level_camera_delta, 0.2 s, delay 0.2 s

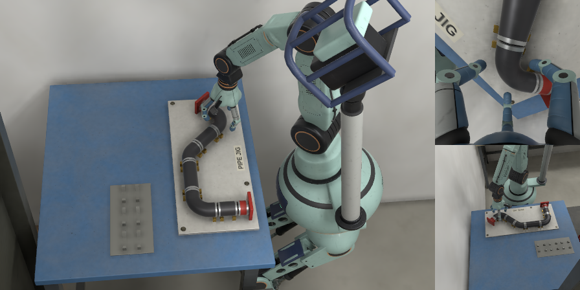R 77 1550 1432, -4 100 2, -56 -4 83, 83, tips 0 -49 147, 44 25 147, -43 25 147. Camera 2453, 3 76 65, 100 -4 0

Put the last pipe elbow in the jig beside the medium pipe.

R499456501500500500501t500499500i500500500m500500500
